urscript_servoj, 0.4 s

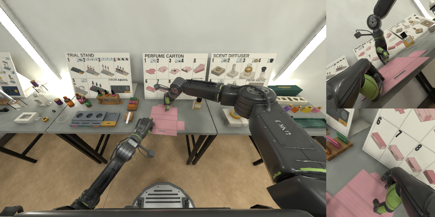R joints 85 16 -102 68 77 -53 57, 589 -17 18, -25 18 -95, 97 10 -23, 39, tips 15 9 117, 15 83 117, 6 44 75, -10 40 66, -21 39 59. L joints -4 20 -29 119 -9 -30 28, 457 55 9, 59 -30 -75, -71 26 -66, 0, tips 22 -44 80, 17 -50 125, 6 -43 74, -10 -40 66, -22 -39 60. Torso joints 330. Base. Camera 98 0 538, 68 0 -74, 0 -100 0
servoj([1.4792, 0.2830, -1.7744, 1.1865, 1.3507, -0.9257, 0.9932]) # right
rq_move(151) # right
set_thumb([0.015, 0.009, 0.117]) # right
set_index([0.015, 0.083, 0.117]) # right
set_middle([0.006, 0.044, 0.075]) # right
set_ring([-0.010, 0.040, 0.066]) # right
set_little([-0.021, 0.039, 0.059]) # right
servoj([-0.0638, 0.3444, -0.5082, 2.0793, -0.1538, -0.5176, 0.4800]) # left
rq_move(255) # left
set_thumb([0.022, -0.044, 0.080]) # left
set_index([0.017, -0.050, 0.125]) # left
set_middle([0.006, -0.043, 0.074]) # left
set_ring([-0.010, -0.040, 0.066]) # left
set_little([-0.022, -0.039, 0.060]) # left
set_torso([0.330])
set_base([0.000, 0.000, 0.0000])

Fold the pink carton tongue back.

servoj([1.5194, 0.3385, -1.7617, 1.2951, 1.3343, -0.9452, 0.9898]) # right
rq_move(203) # right
set_thumb([0.016, 0.023, 0.116]) # right
set_index([0.016, 0.071, 0.115]) # right
set_middle([0.006, 0.044, 0.069]) # right
set_ring([-0.010, 0.040, 0.061]) # right
set_little([-0.020, 0.040, 0.055]) # right
servoj([-0.0620, 0.3399, -0.5106, 2.0556, -0.1566, -0.5171, 0.4782]) # left
set_thumb([0.022, -0.045, 0.081]) # left
set_index([0.016, -0.054, 0.125]) # left
set_base([0.000, 0.000, 0.0001])
